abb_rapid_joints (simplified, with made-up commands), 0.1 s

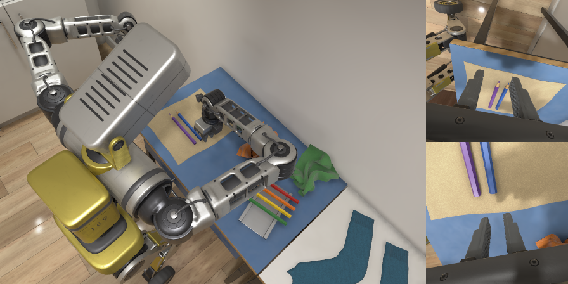R joints 96 19 -105 101 -87 76 -5, 402 -25 871, 0 1 -100, 100 -8 0, 21. L joints 92 76 -93 105 -71 82 109, 393 313 923, -5 -34 -94, 99 -14 0, 39. Torso joints 370. Base. Camera -84 -361 1789, 45 28 -85, 67 -73 11
T_ROB_R: MoveAbsJ [95.7,18.7,-104.9,100.6,-87.2,75.8,-4.6], v10, fine, tool0;
T_ROB_R: g_MoveTo 20.6;
T_ROB_L: MoveAbsJ [91.6,76.0,-92.7,105.2,-71.1,81.7,109.4], v10, fine, tool0;
T_ROB_L: g_MoveTo 39.0;
Set_torso [369.9];
Set_base [0.0,0.0,0.0];

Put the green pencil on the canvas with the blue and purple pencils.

T_ROB_R: MoveAbsJ [96.5,27.5,-106.1,107.4,-88.6,75.9,-8.6], v400, fine, tool0;
T_ROB_L: MoveAbsJ [91.6,76.0,-92.7,105.2,-71.2,81.7,109.5], v10, fine, tool0;
Set_base [-0.3,0.0,0.0];
